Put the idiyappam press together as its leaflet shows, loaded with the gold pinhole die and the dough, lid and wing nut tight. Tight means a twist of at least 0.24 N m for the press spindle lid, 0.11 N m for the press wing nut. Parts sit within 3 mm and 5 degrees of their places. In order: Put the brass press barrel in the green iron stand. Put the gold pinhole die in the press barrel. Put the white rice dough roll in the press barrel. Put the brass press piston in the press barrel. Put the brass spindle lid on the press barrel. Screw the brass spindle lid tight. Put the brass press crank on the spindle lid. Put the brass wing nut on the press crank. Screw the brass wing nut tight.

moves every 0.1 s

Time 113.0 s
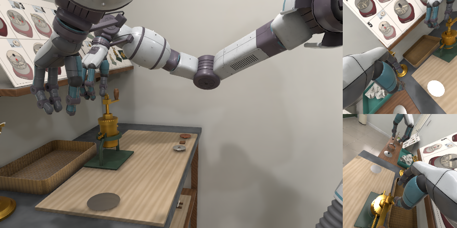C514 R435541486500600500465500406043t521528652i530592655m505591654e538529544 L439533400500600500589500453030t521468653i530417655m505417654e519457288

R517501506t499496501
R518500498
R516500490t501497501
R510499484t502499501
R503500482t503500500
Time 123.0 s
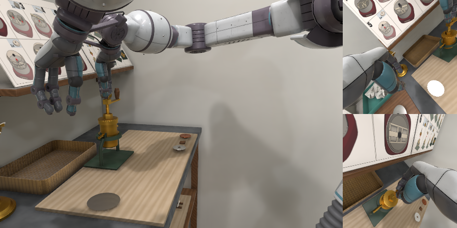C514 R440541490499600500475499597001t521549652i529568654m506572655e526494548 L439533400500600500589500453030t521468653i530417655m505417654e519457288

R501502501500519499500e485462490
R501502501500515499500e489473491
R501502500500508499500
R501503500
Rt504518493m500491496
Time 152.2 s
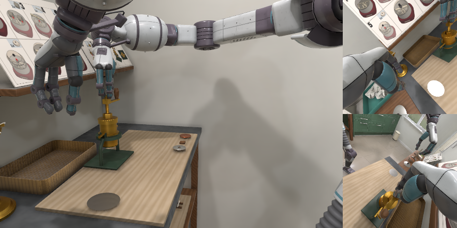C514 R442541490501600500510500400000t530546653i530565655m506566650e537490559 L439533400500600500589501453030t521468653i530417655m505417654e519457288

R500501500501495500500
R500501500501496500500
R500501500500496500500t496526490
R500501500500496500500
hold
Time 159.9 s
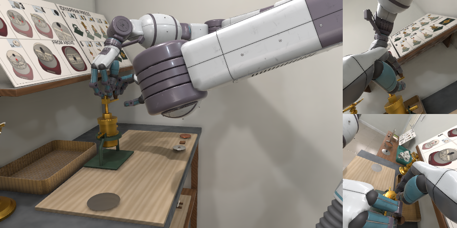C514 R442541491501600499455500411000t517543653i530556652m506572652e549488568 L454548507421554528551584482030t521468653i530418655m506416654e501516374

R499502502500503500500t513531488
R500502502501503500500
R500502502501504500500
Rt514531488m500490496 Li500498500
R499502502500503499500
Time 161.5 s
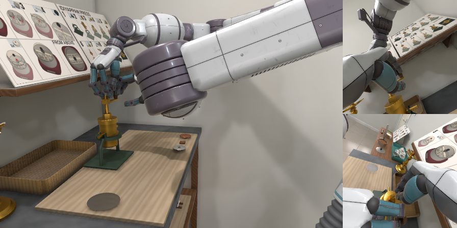C514 R442541490500600499444499417001t519543653i530557653m508572652e551488570 L455548507421554528551584482031t521468653i529417655m506416654e501516374

R501500499500511500500
R501500500500512500500
R500500500500513500500
R500500500500512500500 Li501498500
R501500500500509499500t517532487i499482490 Lm500500501
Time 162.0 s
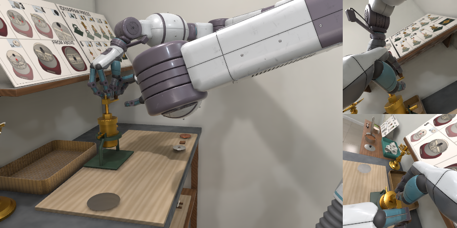C514 R442541490500600499429499429001t518543653i530556653m508572652e554487571 L455548507421554528551584482031t521468653i530416655m506417654e501516374

R501500500500506499500
R500500500500500500500 L500500500
Ri500483491
R500500500500499500500 Li499499500m501499500
hold
R500500501
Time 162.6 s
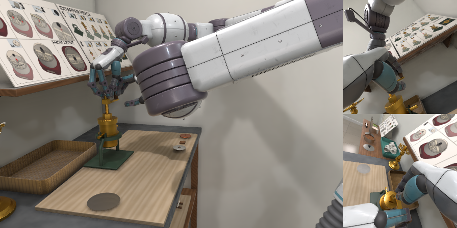C514 R442541490499600499429499429001t519543653i529557653m507572652e554487571 L455548507421554528551584482030t521468653i530416654m506418654e501516374

Rt517533487i500484492
R500500501500503499500 Li500500501
R500500500500505500500
R500500500500506500500i499483491m499489495
R500500500500506500500 Lm499498501
R500500500500506499500 Li500500499
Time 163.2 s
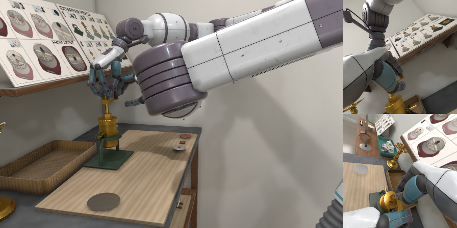C514 R442541489499600499425499434001t519543653i530557653m507572652e555487572 L455548507421554528551584482030t521468653i530416655m506418654e501516374

hold
R500500500500498500500t518533486i498482490m500488494 L500500500
hold
hold
Lm500498500
hold
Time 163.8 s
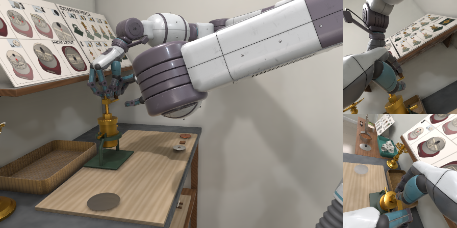C514 R442541489499600499425499433001t519543653i530557653m506571651e555487572 L455548507421554528551584482030t521468653i530417654m505417654e501516374

Rt509517495i499491496m500494497 L505500498
R500499500t500501500i500499500m500499500 L514499495m501498500
Rt500499500i500501500m500501500 L525498488m501500500e500502491
L534496482m500501500e499502487
Rt501500500i500501500m500501500 L538493476e499502483
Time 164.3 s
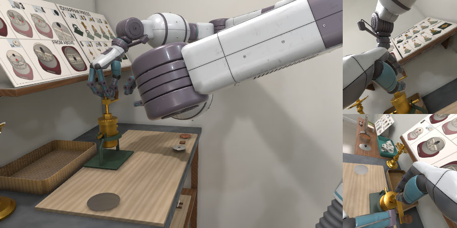C514 R442541489499600499425499434005t518541654i530559653m507573652e555487572 L467547501421554528551584482031t521468653i530416654m506416655e501517370

R500498501t501500500i500501500m500501500 L539492472e499503480
R500491501t501496499i500507500m500505500 L536490469e499501479
R500482501t502494499i500514500m500512501 L533492471e502505480
R503472498500499500500t502492500i500524500m499516502 L528493476e507516480
R508463494500497500500t502491500i500521501m499515502 L521494482e509520484
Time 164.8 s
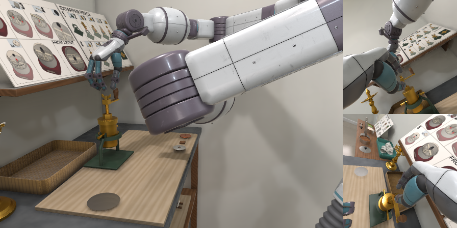C514 R443533489499600499425498433029t520534653i530578653m506587653e555485572 L484543488421554528551584482031t521468653i530416654m506416655e502520360

R515463488500494500500t501491500i500516501m500512501 L513497488
R521468483500490500500t501490500i500511501m500511501 L505498495
R523478482500489500500m500506500 L501500499
R519485486500491499500m500502500
R512491491500494499500m500499500
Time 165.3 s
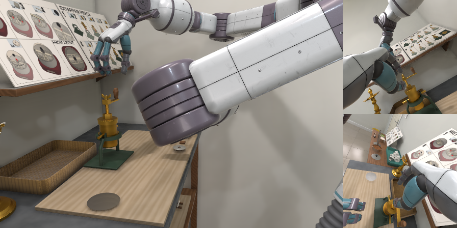C514 R453519482499600499436498423052t521523653i530592654m506599654e556481573 L486542485421554528551584482031t521468653i530416654m506416655e503524357

Rm500498500
Rm500497500
Rm500497500
Rm500497500 L500500500
R500499500m500497500
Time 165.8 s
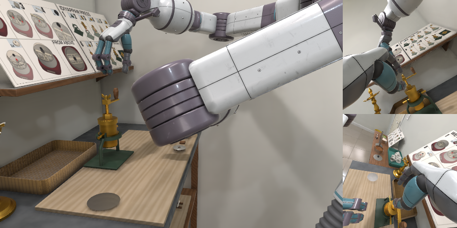C514 R454519481499600499437499422051t521523653i530593654m506595654e556481573 L486542485421554528551584482031t521468653i530416654m506416655e503524357

hold
L501500500
hold
R500499500 L501500500
hold
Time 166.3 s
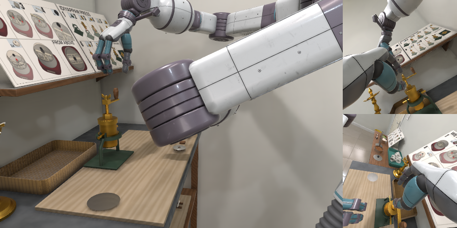C514 R454519481499600499437499422050t521523653i530593654m506593654e556481573 L487542485421554528551584482031t521468653i530416654m506416655e504524357

hold
hold
hold
hold
hold
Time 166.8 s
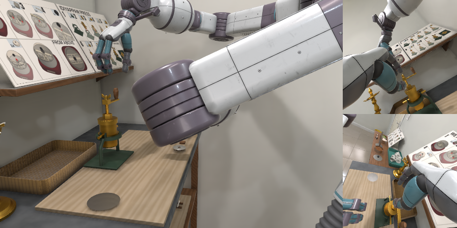C514 R454519481499600499437499422050t521523653i530593654m506593654e556481573 L487542485421554528551584482031t521468653i530416654m506416655e504524357

hold
hold
hold
hold
hold
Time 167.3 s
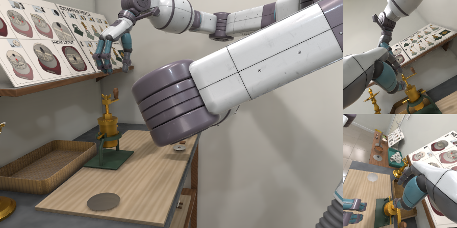C514 R454519481499600499437499422050t521523653i530593654m506593654e556481573 L487542485421554528551584482031t521468653i530416654m506416655e504524357

done
